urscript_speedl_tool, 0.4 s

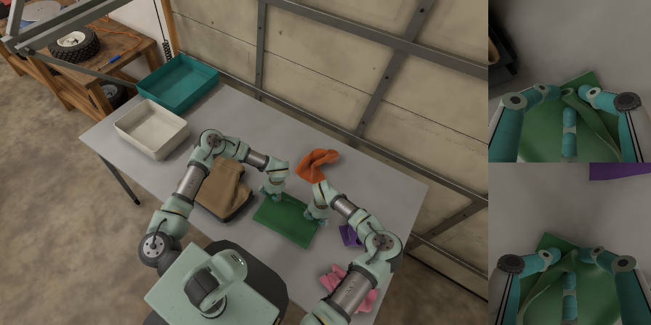R 307 1108 462, 10 100 0, -52 5 -85, 27, tips 0 -21 146, 18 11 147, -19 10 146. L 117 1108 580, -4 99 9, 52 -6 85, 27, tips 0 21 147, 18 -11 146, -19 -11 147. Base. Camera 1959, 0 83 56, 100 0 0

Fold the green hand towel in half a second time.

speedl(in_tool([0.027, -0.067, 0.009, 0.10, 0.18, 0.00]), a=5) # right
rq_move(207) # right
set_thumb([0.000, 0.000, 0.000]) # right
set_index([0.000, 0.000, 0.000]) # right
set_middle([0.000, 0.000, 0.000]) # right
speedl(in_tool([0.016, 0.058, 0.005, -0.11, 0.18, 0.00]), a=5) # left
rq_move(206) # left
set_thumb([0.000, 0.000, 0.000]) # left
set_index([0.000, 0.000, 0.000]) # left
set_middle([0.000, 0.000, 0.000]) # left
set_base([0.000, 0.000, 0.000])
